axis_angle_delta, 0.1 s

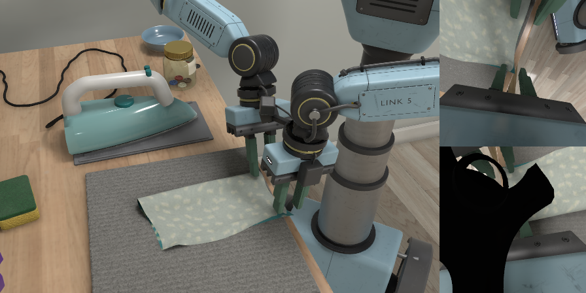R 423 -121 35, 31 27 -91, 75 -66 6, 22. L 484 -45 34, 8 -6 -100, -76 64 -10, 28. Camera 1041 114 618, -69 -36 -63, -47 88 0

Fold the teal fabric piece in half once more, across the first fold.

right position: 0.0 0.0 -1.0; rotation: -0.46 -0.30 0.83 0.1
left position: 0.0 0.0 -1.0; rotation: -0.09 -1.00 0.00 0.1; gripper: 2.7
